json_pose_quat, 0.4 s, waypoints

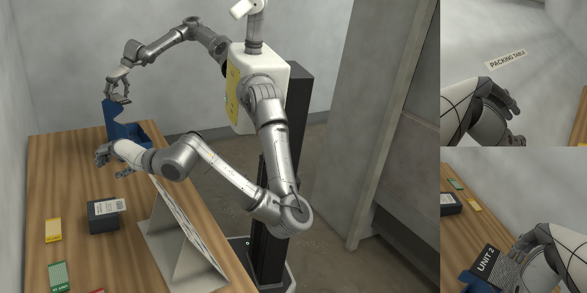R 572 -362 334, 0 0 -100, 86 51 0, 50, tips 13 15 134, 26 81 135, 7 81 135, -11 46 60. L 543 397 441, 53 -37 -77, -63 44 -64, 34, tips 15 -26 134, 25 -76 136, 6 -76 135, -11 -76 131. Base. Camera 438 1276 1009, -19 -85 -50, -98 19 5
{"right": {"position": [0.572, -0.362, 0.334], "rotation": [0.000, -0.497, -0.868, -0.003], "gripper": 0.050, "thumb": [0.013, 0.015, 0.134], "index": [0.026, 0.081, 0.135], "middle": [0.007, 0.081, 0.135], "ring": [-0.011, 0.046, 0.060]}, "left": {"position": [0.543, 0.397, 0.441], "rotation": [0.158, -0.435, 0.833, -0.302], "gripper": 0.034, "thumb": [0.015, -0.026, 0.134], "index": [0.025, -0.076, 0.136], "middle": [0.006, -0.076, 0.135], "ring": [-0.011, -0.076, 0.131]}, "base": [0.000, 0.000, 0.000]}

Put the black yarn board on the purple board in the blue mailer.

{"right": {"position": [0.572, -0.361, 0.335], "rotation": [0.000, -0.501, -0.866, -0.003], "gripper": 0.035, "thumb": [0.014, 0.029, 0.132], "index": [0.025, 0.074, 0.134], "middle": [0.007, 0.075, 0.133], "ring": [-0.011, 0.045, 0.061]}, "left": {"gripper": 0.035, "thumb": [0.015, -0.027, 0.134]}, "base": [0.000, 0.000, -0.163]}
